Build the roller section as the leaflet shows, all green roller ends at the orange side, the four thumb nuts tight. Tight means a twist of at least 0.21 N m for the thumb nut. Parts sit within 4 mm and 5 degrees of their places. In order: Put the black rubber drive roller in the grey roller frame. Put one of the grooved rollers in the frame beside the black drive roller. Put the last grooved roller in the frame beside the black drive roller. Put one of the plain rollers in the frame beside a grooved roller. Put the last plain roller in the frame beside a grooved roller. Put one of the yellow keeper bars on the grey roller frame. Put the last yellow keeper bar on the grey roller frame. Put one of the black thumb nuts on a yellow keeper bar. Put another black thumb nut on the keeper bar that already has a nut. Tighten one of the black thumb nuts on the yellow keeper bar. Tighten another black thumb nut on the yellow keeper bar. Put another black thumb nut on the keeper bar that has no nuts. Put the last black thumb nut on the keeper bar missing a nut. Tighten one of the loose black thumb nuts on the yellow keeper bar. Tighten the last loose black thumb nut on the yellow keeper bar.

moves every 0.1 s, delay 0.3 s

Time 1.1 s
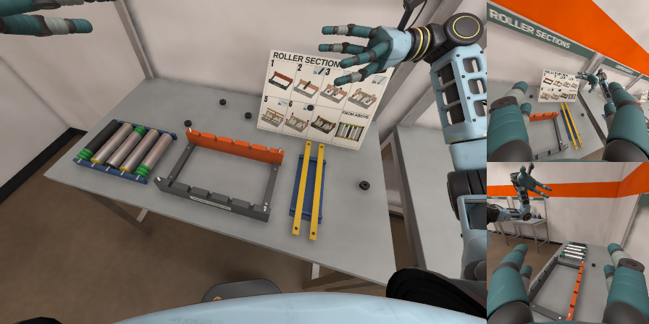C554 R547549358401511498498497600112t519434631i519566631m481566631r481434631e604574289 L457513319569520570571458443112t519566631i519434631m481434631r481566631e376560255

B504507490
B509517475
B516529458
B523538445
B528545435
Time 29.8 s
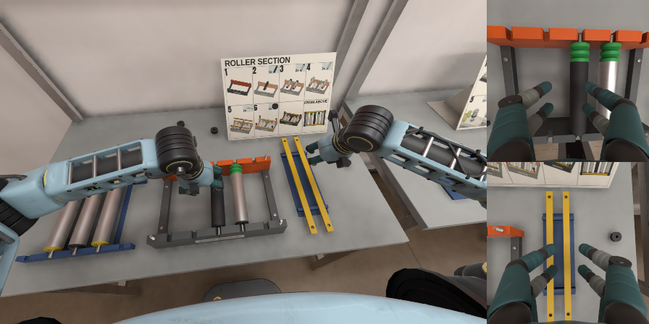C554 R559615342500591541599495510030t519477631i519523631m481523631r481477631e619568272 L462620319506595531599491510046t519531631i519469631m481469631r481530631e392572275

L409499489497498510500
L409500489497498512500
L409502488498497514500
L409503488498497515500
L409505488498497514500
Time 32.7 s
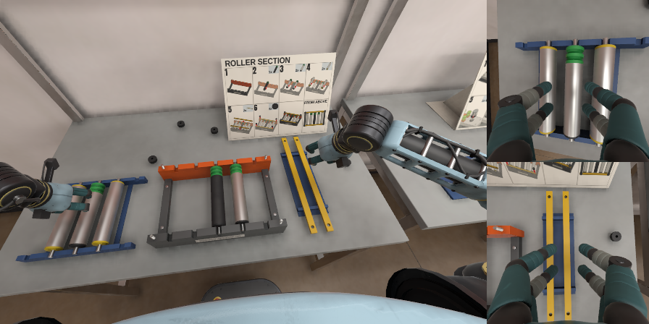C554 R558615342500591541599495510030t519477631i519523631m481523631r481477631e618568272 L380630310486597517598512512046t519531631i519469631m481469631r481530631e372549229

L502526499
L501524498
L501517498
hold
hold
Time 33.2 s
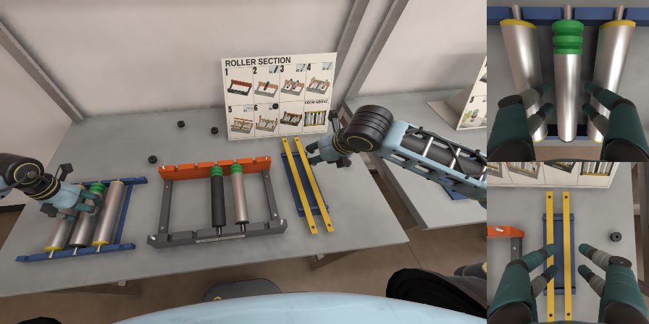C554 R559615342500591541599495510030t519477631i519523631m481523631r481477631e619568272 L381641309500600500599500511046t519531631i519469631m481469631r481530631e373556239

L500501499
hold
hold
hold
L501499499t500495500i500505500m500505500r500496501
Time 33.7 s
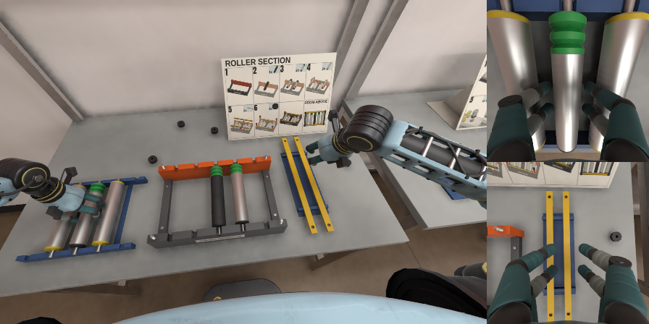C554 R559615342500591541599495510030t519477631i519523631m481523631r481477631e619568272 L381643309500600500599500511045t519531631i519469631m481469631r481530631e373557239

L501498499
Lt500494500i500505500m500505500r500495501
L500499499t500494500i500501500m500501500r500495500
Lt500499500r500494500
Lt500494498i500509498m500509498r500492498
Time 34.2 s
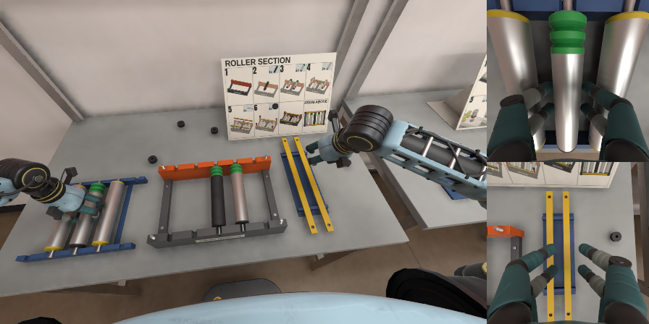C554 R559615342500591541599495510030t519477631i519523631m481523631r481477631e619568272 L381643309500600500599500511038t519527632i519472631m481473631r481527631e373557239

Lt500486495i500524492m500524492r500479492
Lt500477490i500536484m500536484r500467484
Lt500476490i500538482m500538482r500464482
hold
L501497500
L501486500
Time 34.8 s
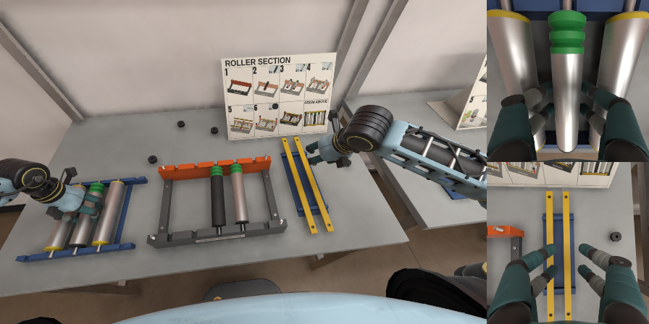C554 R559615342500591541599495510030t519477631i519523631m481523631r481477631e619568272 L381643309500600500599500511033t519523630i519474631m481474631r481524631e373557239

L502471500
L506452500
L515439501501500501500
L532435502507500505500
L551439504513500508500
L568451505520500509500
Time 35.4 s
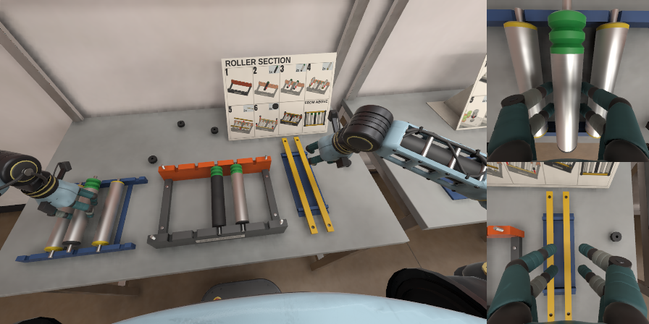C554 R559615342500591541599495510030t519477631i519523631m481523631r481477631e619568272 L382632310500600501599500511033t519523630i519474631m481474631r481524631e372554237

L580463505523500508500
L586475507519501503500
L588484508512501497500e504518539
L588493509504501492500e510523556
L588499510498501491500
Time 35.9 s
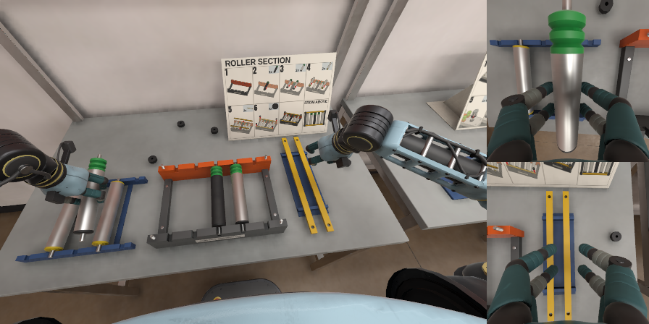C554 R558615342500591541599495510030t519477631i519523631m481523631r481477631e618568272 L410613313489596525599508512033t519523630i519474631m481474631r481524631e372551235

L588504510490501491500
L588509510483501493500
L586515510479501496500
L580521509480501499500
L561526506485501500500
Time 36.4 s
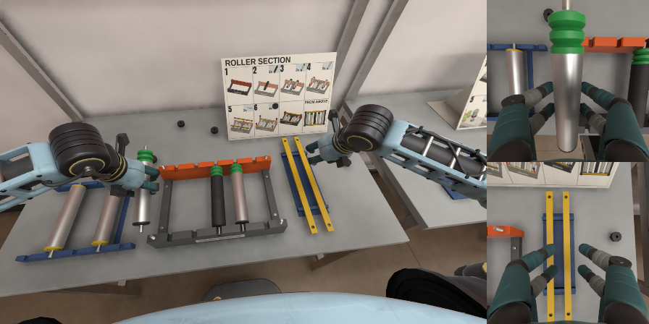C554 R559615342500591541599495510030t519477631i519523631m481523631r481477631e618568272 L444614317500599516599498512033t519523630i519474631m481474631r481524631e379562261

L540529502
L520522499
L507513498
hold
hold
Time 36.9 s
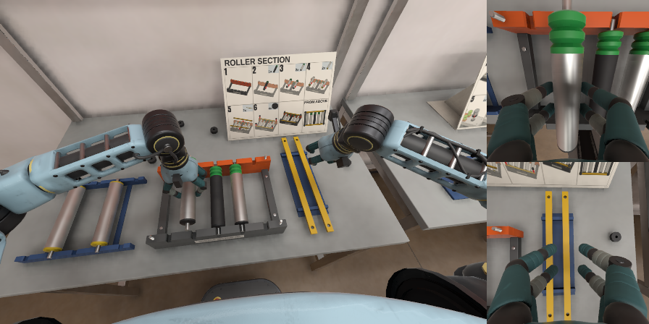C554 R558615341500591541599495510030t519477631i519523631m481523631r481477631e618568271 L464624318500600499599501511033t519523630i519474631m481475631r481524631e397571281

hold
hold
hold
hold
hold
L498499498
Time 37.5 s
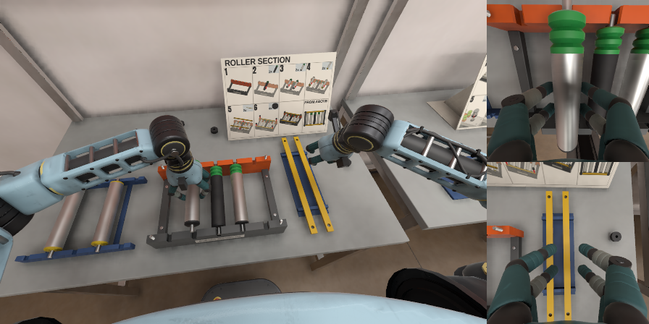C554 R558615342500591541599495510030t519477631i519523631m481523631r481477631e618568272 L464625319500600500599500511033t519523630i519474631m481475631r481524631e397572281

hold
hold
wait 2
L500506499499500500500
L500514498498501500500
L500520498
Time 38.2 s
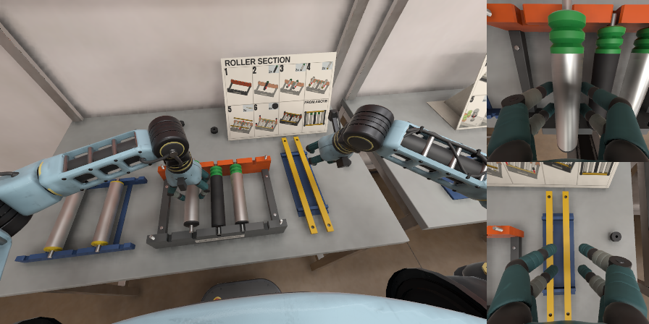C554 R558615342500591541599495510030t519477631i519523631m481523631r481477631e618568272 L463625318500600500599500511033t519523630i519474631m481475631r481524631e397572281

L499521498
L499520499
L499518499
L500512499
hold
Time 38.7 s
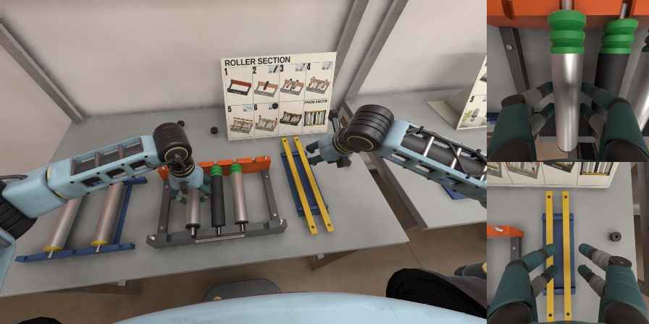C554 R558615342500591541599495510030t519477631i519523631m481523631r481477631e618568272 L463632318500600498599500510033t519523630i519474631m481475631r481524631e398574280

hold
L499500498
hold
hold
hold
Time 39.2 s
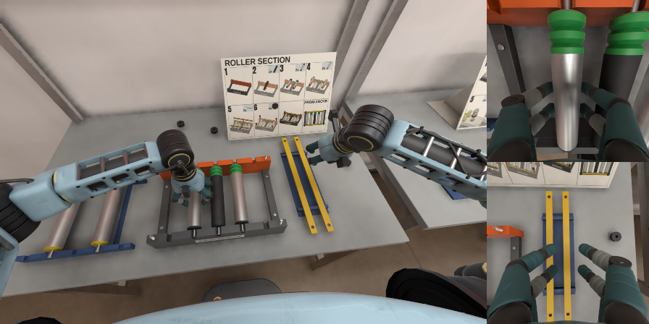C554 R558615342500591541599495510030t519477631i519523631m481523631r481477631e618568272 L464635318500600498599500510033t519523630i519474631m481475631r481524631e398575280

Lt500483494i500529488m500529488r500472488
Lt500494498i500510497m500510497r500490497
L499498499t500501500i500499500m500499500r500501500
L500496499t500503500i500497500m500497500r500503500
L500484499t500504500i500495500m500495500r500504500
L497472499501500500500
L482464497507500500500t500503500i500498500m500498500r500504500
L463462494514500501500t500502500
L441469490522500501500t500502500
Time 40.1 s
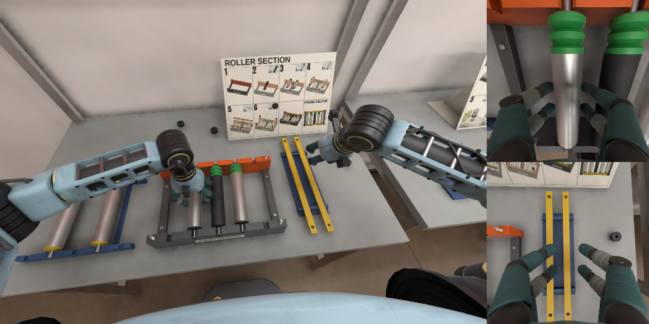C554 R558615342500591541599495510030t519477631i519523631m481523631r481477631e618568272 L464633318500600498599500510041t519527630i519470631m481471631r481528631e397574280

L426478488526499502500
L417487487521499504500t500501501
L414493487513499506500
L414497489507499509500
L415501489503499511500
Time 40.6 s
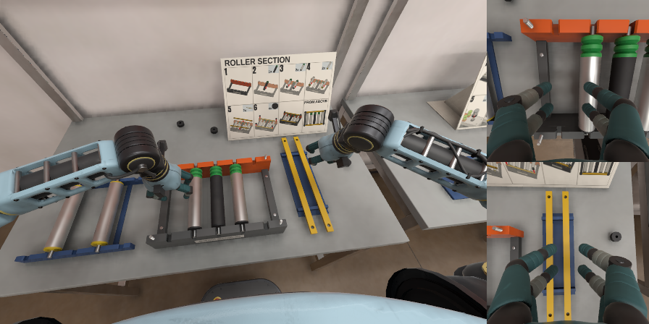C554 R558615342500591541599495510030t519477631i519523631m481523631r481477631e618568272 L446621317499598521599498511045t519530630i519469631m481469631r481531631e379564260

L416505490503498512500
L420508489503498512500
L434512490504499510500
L450513492504499507500
L471511495
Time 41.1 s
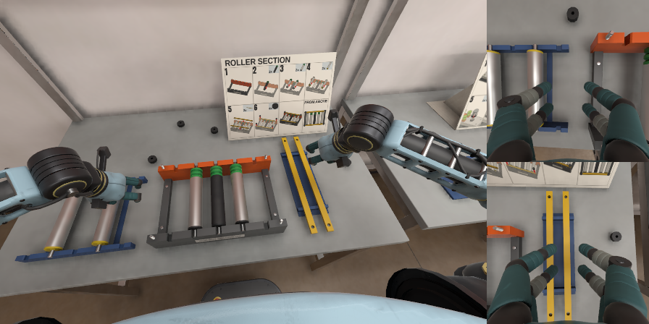C554 R558615342500591541599495510030t519477631i519523631m481523631r481477631e618568272 L409621313486594531599510513045t519531631i519469631m481469631r481531631e372553236

L485506497
hold
hold
hold
hold
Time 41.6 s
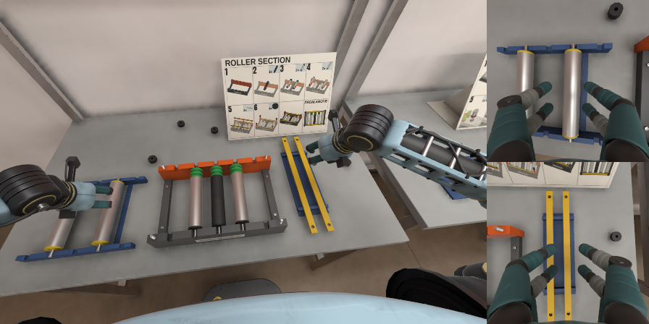C554 R559615342500591541599495510030t519477631i519523631m481523631r481477631e618568272 L396625311481592534598515514045t519531631i519469631m481469631r481531631e372549229

hold
hold
L502500500
hold
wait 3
L500507499493500496500
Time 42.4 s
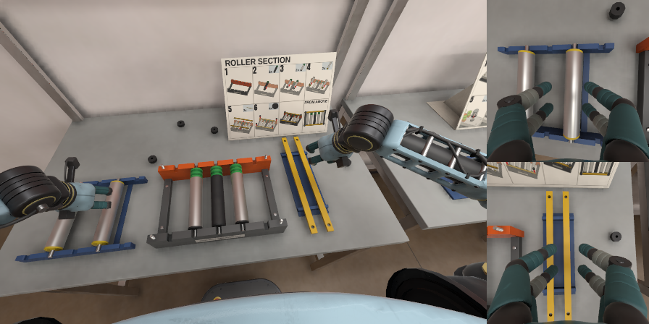C554 R559615342500591541599495510030t519477631i519523631m481523631r481477631e618568272 L396625312480592534598516514045t519531631i519469631m481469631r481531631e372549229

L499515500484500491500
L498524501475500486500
L499529502471500483500
L500530501476500486500
L501529500484500490500
L501527499
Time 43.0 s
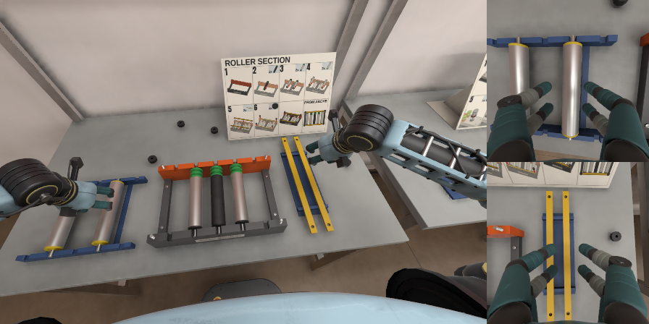C554 R558615342500591541599495510030t519477631i519523631m481523631r481477631e618568272 L396631311491599514599507512045t519531631i519469631m481469631r481531631e372554237

L501524498
L501517498
hold
hold
hold
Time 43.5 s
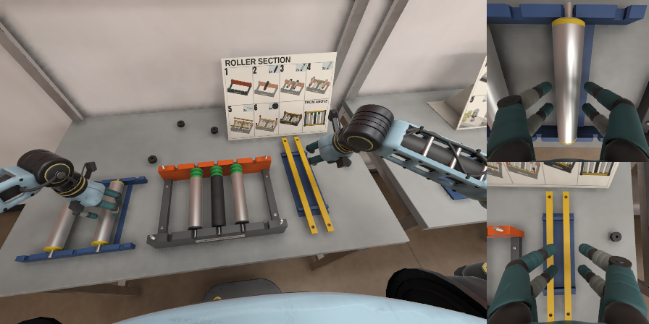C554 R559615342500591541599495510030t519477631i519523631m481523631r481477631e618568272 L396642311500600499599500511045t519531631i519469631m481469631r481531631e374560243

hold
hold
Lt500495500i500505500m500505500r500495500
L500499499
Lt500494500r500495500
Lt500494500i500505500m500499500r500495500
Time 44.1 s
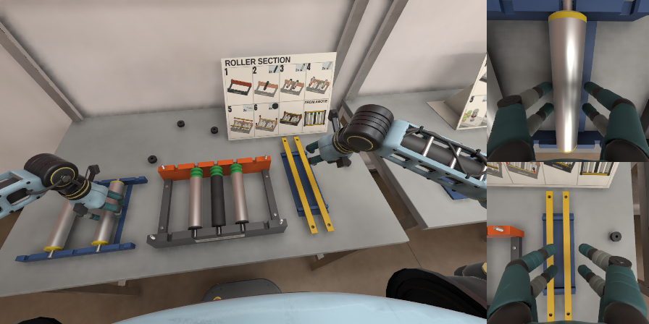C554 R559615342500591541599495510030t519477631i519523631m481523631r481477631e618568272 L396643311500600500599500511044t519530631i519470631m481470631r481530631e374560243

L501500499t500498500i500501500m500501500r500499500
Lt500490497i500515496m500516496r500485496
Lt500482493i500529489m500530489r500473489
Lt500475489i500538482m500538482r500464483
Li500537483m500537483
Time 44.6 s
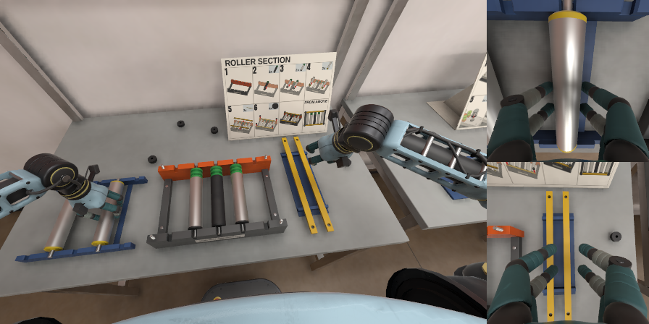C554 R558615342500591541599495510030t519477631i519523631m481523631r481477631e618568272 L396643311500600500599500511035t519524631i519473631m481473631r481525631e374560243

Lt500477491r500466484
hold
hold
L500498499
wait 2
L500484499
L502469499
L509451500
L520440502502500501500
L539438504505500502500e499489503
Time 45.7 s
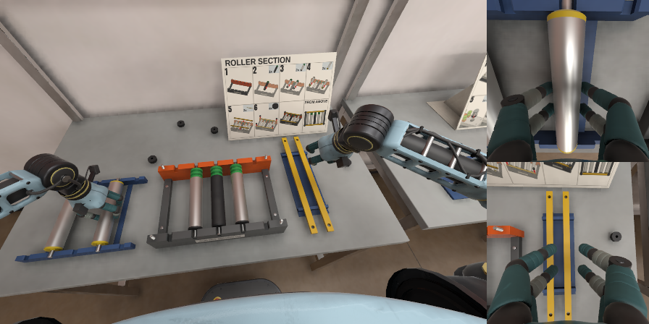C554 R559615342500591541599495510030t519477631i519523631m481523631r481477631e619568272 L396641311500600500599500511033t519523630i519474631m481474631r481523630e373559242

L558444505509500503500e501493512
L574455507514500503500
L583466507517500502500
L587476507518500499500
L589483507517501496500
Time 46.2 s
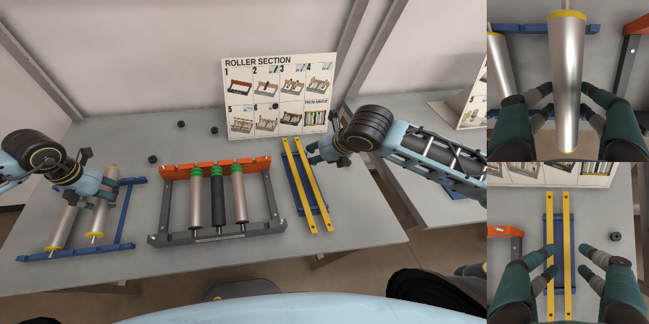C554 R559615342500591541599495510030t519477631i519523631m481523631r481477631e619568272 L412619313497600508599502512033t519523630i519474631m481474631r481523630e373555244

L590488508516501492500
L591492508513502490500
L591496508511502488500e536524556
L591499508507502488500e545523558
L591502509498501491500
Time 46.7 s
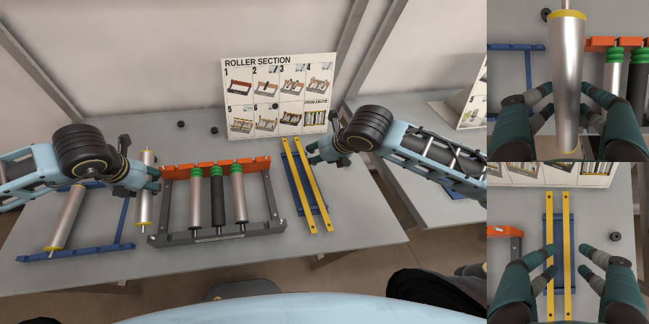C554 R558615342500591541599495510030t519477631i519523631m481523631r481477631e618568272 L442612317500596528599497511033t519523630i519474631m481474631r481523630e379562261

L591505510489501495500
L592507512480501501500
L592510512475501506500
L590514510476501509500
L584518508480501509500
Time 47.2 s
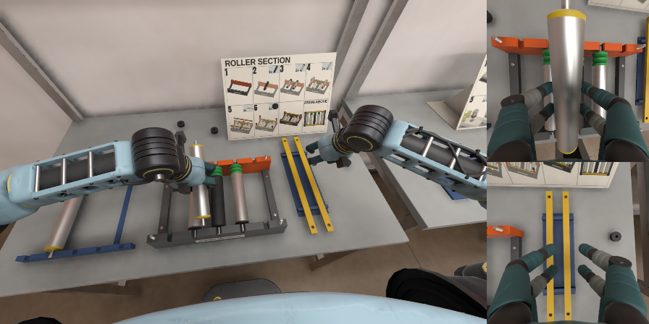C554 R558615342500591541599495510030t519477631i519523631m481523631r481477631e618568272 L478613321511595528598486510033t519523630i519474631m481474631r481523630e403571286

L565523504488501507500
L543526502
L521521500
L507513500500500499500
hold
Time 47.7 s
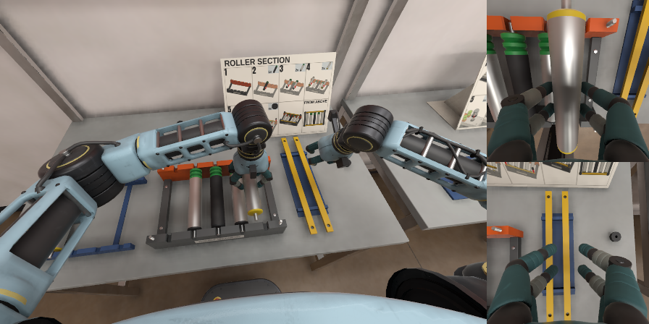C554 R558615341500591541599495510030t519477631i519523631m481523631r481477631e617568271 L509620324500600501599500511033t519523630i519474631m481474631r481523630e438571297

hold
hold
hold
hold
hold
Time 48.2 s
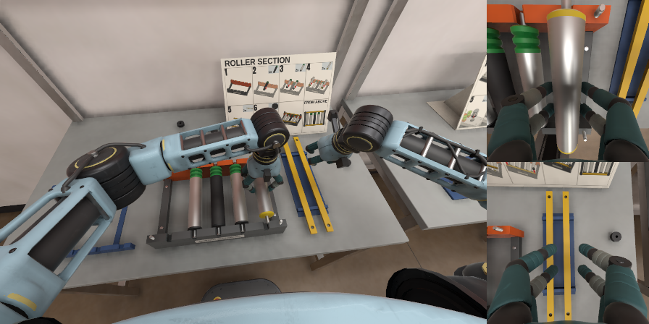C554 R558615342500591541599495510030t519477631i519523631m481523631r481477631e618568272 L513625324500600500599500511033t519523630i519474631m481474631r481523630e441572297

hold
L498499498t499479491i500537482m500537482
hold
L498499498
L498499499
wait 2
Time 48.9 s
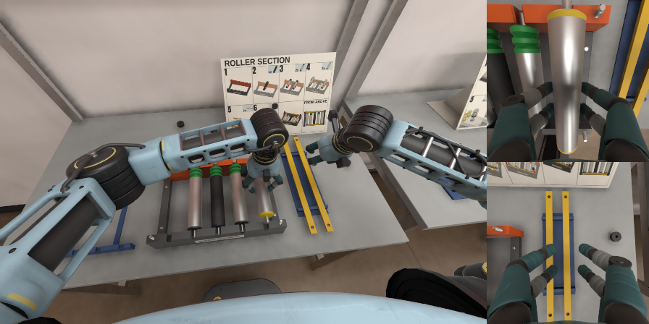C554 R558615342500591541599495510030t519477631i519523631m481523631r481477631e618568272 L512625324500600500599500511033t518523630i519474630m481474631r481523630e440572297

hold
L499507498
L499515497499500500500
L499522497
L499522498
L500521498
L499519498
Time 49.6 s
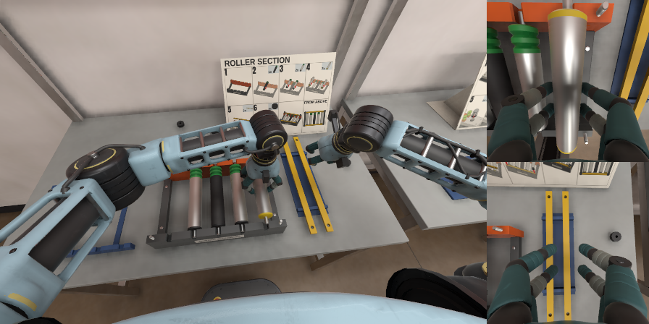C554 R558615342500591541599495510030t519477631i519523631m481523631r481477631e618568272 L512629324500600499599500511033t518523630i519474630m481474631r481524630e441574296

L499513499
L499507499
hold
hold
hold
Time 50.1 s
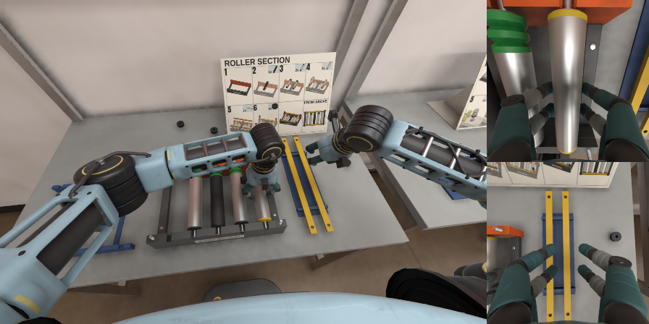C554 R558615342500591541599495510030t519477631i519523631m481523631r481477631e618568272 L512636324500600499599500511033t518523630i519474630m481474631r481524630e441576295

Lt500489497i500520493m500520493r500482494
Lt500500501i500499500m500499500r500499500
L499499499t500502500i500498500m500498500r500502500
L499496499t500504500i500496500m500496500r500504500
L499486499i500497500m500497500
L496473498501500500500
L481465496503500500500t500502500i500499500r500503500
L462463494505500500500t500502500e459491501
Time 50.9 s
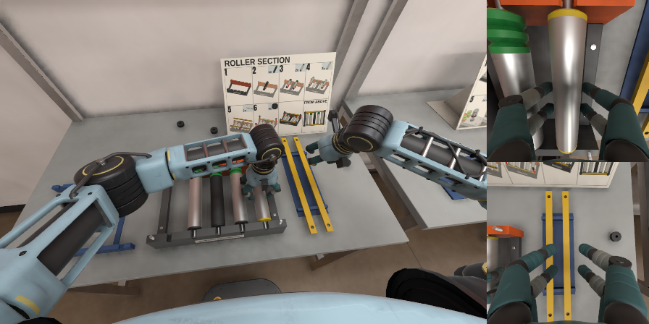C554 R558615342500591541599495510030t519477631i519523631m481523631r481477631e618568272 L512635324500600499599500511041t518527630i519471631m481471631r481527631e441576296

L440469491510500499500e435494493
L425477490514500497500t500502500r500502500e418496482
L417484488518500495500t500501501i500499501e408496468
L414489486520500494500t500501501
L413492485520500495500
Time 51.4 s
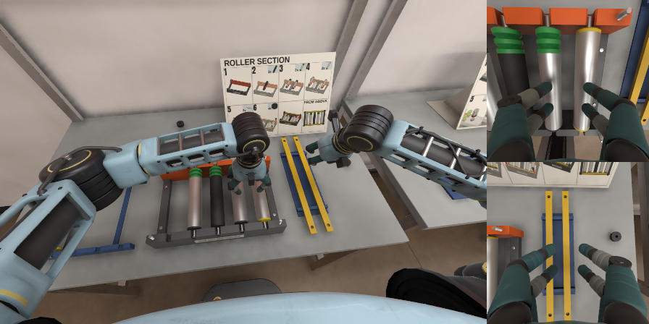C554 R558615342500591541599495510030t519477631i519523631m481523631r481477631e618568272 L498622322502600509599497511044t518530630i519470631m481470631r481530631e423573295

L413494485518500498500
L413496486511500501500
L414497488504499505500
L414498489498499508500
L414499489496499510500
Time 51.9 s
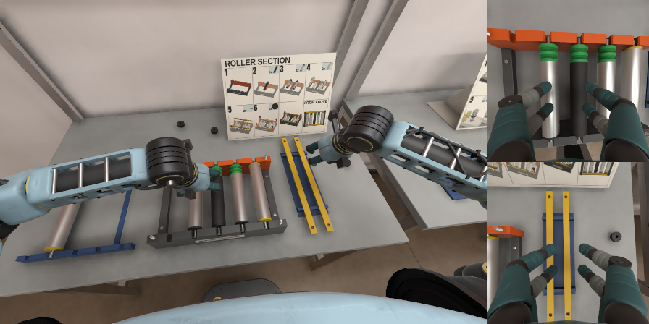C554 R558615342500591541599495510030t519477631i519523631m481523631r481477631e618568272 L465619319508594533599488509046t518531631i519469631m481470631r481531631e389569273

L414499489496498510500
L414500489497498511500
L414501488499498512500
L414502488500498514500
L414502488500497514500
